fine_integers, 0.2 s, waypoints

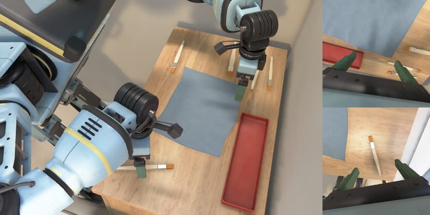R 381 -262 85, 0 0 -100, 30 -95 0, 103. L 596 44 96, 0 0 -100, 0 100 0, 110. Base. Camera 537 -609 771, -17 58 -79, 96 27 -1
38108,-26246,8488,31012,4752,16,10330,59649,4355,9587,4,-31387,45,11000,0,0,0

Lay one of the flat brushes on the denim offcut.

38108,-26246,6988,31025,4738,1,8000,59662,4346,9479,-2,-31422,0,11000,1,28,2
